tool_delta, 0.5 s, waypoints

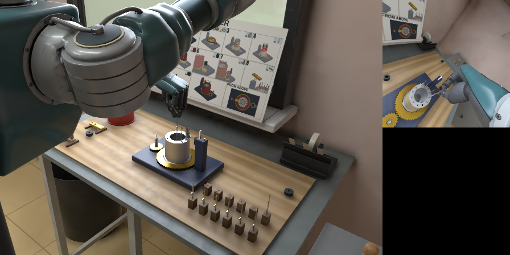R -24 428 864, 11 99 -4, 95 -12 -27, 0, tips 15 40 124, 17 51 125, 7 45 63, -10 43 56, -22 42 51. Base. Camera 636, 2 48 88, 100 -4 0

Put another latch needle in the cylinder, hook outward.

R501497504500499499500t502512496i502489496m500500500r500500500l500500500 B500500500
